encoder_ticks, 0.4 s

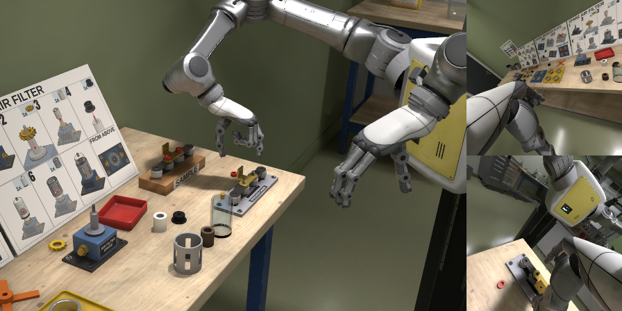R joints 96 65 -112 93 -33 81 51, 493 -217 97, -5 9 -99, -88 46 9, 46, tips 12 9 133, 16 95 135, 6 47 81, -11 44 71. L joints 57 87 -18 123 -95 93 -131, 479 304 276, 0 0 -100, -100 0 0, 104, tips 9 10 133, 25 -112 135, 6 -113 135, -11 -113 131. Torso joints 705. Base. Camera 1016 1026 745, -34 -83 -44, -94 35 6
3137,2790,776,3108,1668,2968,2630,46,12,9,133,16,95,135,6,47,81,-11,44,71,2693,3040,1839,3442,969,3100,561,104,9,10,133,25,-112,135,6,-113,135,-11,-113,131,705,0,0,2048

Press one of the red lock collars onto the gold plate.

3142,2763,780,3094,1575,3051,2500,23,16,25,122,17,79,124,7,46,81,-11,44,71,2693,3040,1839,3442,969,3101,561,104,9,10,133,25,-112,135,6,-113,135,-11,-113,131,705,0,0,2048
